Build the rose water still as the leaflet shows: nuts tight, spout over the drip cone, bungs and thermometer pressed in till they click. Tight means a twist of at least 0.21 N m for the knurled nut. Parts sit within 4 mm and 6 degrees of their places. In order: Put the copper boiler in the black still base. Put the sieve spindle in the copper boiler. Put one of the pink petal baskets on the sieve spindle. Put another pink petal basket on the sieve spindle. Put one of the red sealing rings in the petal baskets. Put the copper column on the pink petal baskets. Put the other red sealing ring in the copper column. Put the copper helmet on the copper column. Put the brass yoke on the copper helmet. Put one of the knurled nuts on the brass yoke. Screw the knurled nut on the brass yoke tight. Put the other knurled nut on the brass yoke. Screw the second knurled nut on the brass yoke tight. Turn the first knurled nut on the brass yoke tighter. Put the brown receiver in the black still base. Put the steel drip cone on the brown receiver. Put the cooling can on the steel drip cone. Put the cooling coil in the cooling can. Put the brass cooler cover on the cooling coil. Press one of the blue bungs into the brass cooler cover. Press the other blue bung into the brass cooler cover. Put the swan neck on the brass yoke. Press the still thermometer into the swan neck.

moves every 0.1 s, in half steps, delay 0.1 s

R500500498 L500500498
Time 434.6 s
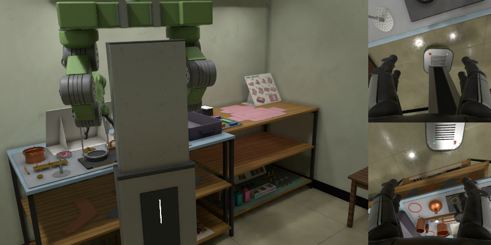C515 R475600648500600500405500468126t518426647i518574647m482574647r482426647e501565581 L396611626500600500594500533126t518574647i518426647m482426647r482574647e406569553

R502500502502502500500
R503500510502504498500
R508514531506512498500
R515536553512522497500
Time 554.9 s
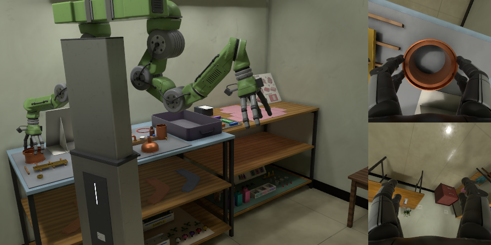C515 R562573527530594483549500587126t518426647i518574647m482574647r482426647e492561568 L281649686491599489424500565103t519561648i518442647m482441647r482560647e350564657

hold
hold
L502496498
hold
L502494498
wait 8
L502478498
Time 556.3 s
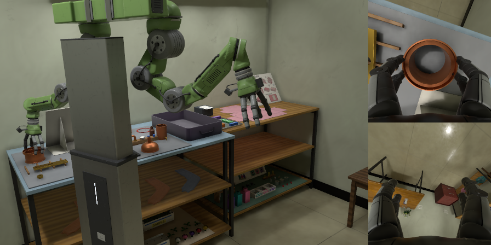C515 R562573527530594483549500587126t518426647i518574647m482574647r482426647e492561568 L281649686491599489424500565103t519561648i518442647m482441647r482560647e351564657

L506460498500502500500
L520454499500504502500
L542456499500508500500
L574456498500512500500
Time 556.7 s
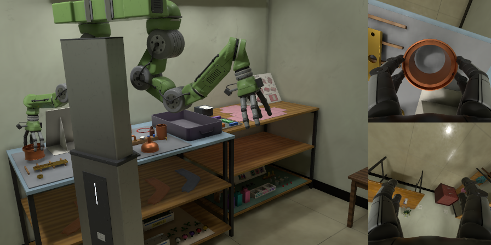C515 R562573527530594483549500587126t518426647i518574647m482574647r482426647e492561568 L282643686490599490425500566103t519561648i518442647m482441647r482560647e354564656

L600456500502516500500
L620454503500518500500
L624446507500518498500
L619438515498518498500
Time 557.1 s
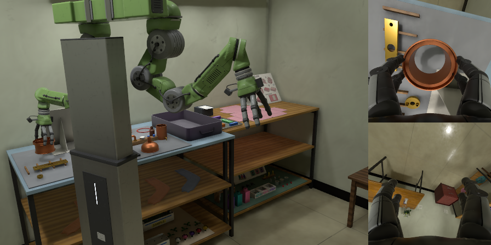C515 R562573527530594483549500587126t518426647i518574647m482574647r482426647e492561568 L301634687488599492432498573103t519561648i518442647m482441647r482560647e372569649

L613432521498516498500
L602426528498514498500
L598426532500514498500
L598428532500514496500
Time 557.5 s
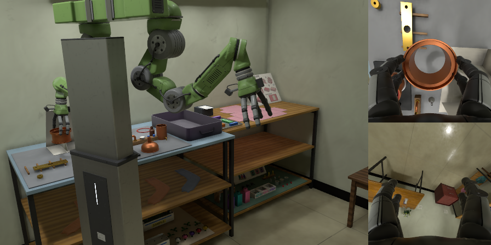C515 R563573527530594483549500587126t518426647i518574647m482574647r482426647e492561568 L324621691487599493441498581103t519561648i518442647m482441647r482560647e387568642

L604430528498514496500
L607438516498514498500
L608450502498514498500
L597470480498514498500
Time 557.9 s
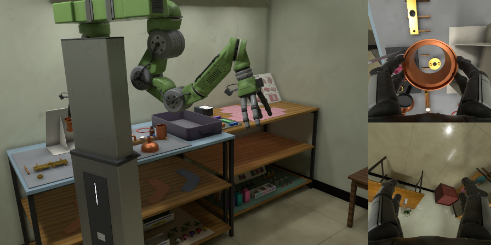C515 R563573527530594483549500587126t518426647i518574647m482574647r482426647e492561568 L345607697487599495449498586103t519561648i518442647m482441647r482560647e394563638

L585490459498516498500
L576512436498516498500
L571526424498516498500
L556534431498512498500
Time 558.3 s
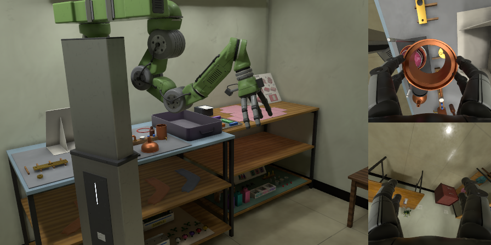C515 R563573527530594483549500587126t518426647i518574647m482574647r482426647e492561568 L363604690486599496459498591103t519561648i518442647m482441647r482560647e402561625

L539536448498510498500
L502498502498500498500
L500498504
Li501523501m501525501r501471501
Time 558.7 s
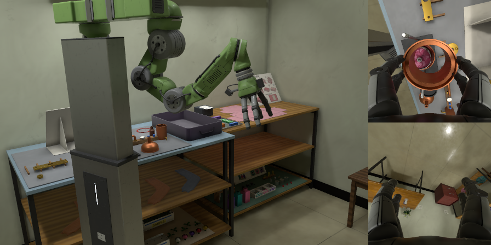C515 R563573527530594483549500587126t518426647i518574647m482574647r482426647e492561568 L367606685486599496462498592102t519561648i518442647m482441647r482560647e405562619

L500496500
L500494500
L500490500
L496478502502500502500e498498504
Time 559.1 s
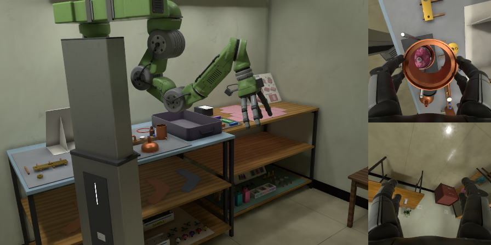C515 R563573527530594483549500587126t518426647i518574647m482574647r482426647e492561568 L367606685487599496462499592102t519561648i518442647m482441647r482560647e405562619

L482466505504500504500e497504512
L500504502500500498500e500500500
hold
L510516497
